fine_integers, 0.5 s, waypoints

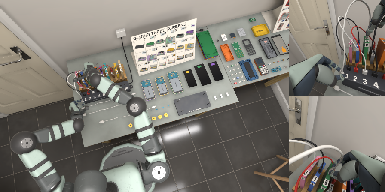R 687 26 195, 7 37 -93, 99 -14 2, 1, tips 12 28 104, 16 47 105, 5 38 53, -8 36 47. L 536 101 126, 44 -44 -79, -70 -71 0, 5, tips 14 -27 104, 14 -51 105, 5 -38 52, -8 -36 47. Base. Camera 181 -162 1253, 25 -9 -96, -28 -96 2
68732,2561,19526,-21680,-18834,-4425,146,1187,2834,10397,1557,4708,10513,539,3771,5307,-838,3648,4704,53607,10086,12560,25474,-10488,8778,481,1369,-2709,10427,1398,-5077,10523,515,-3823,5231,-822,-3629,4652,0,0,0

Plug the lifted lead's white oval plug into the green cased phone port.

68722,2447,19367,-21693,-18831,-4387,0,1380,4137,9973,1631,3376,9941,536,3775,5301,-837,3656,4707,53641,10085,12543,25479,-10493,8772,0,1441,-3731,10112,1479,-4073,10203,512,-3828,5226,-819,-3591,4682,1,2,3
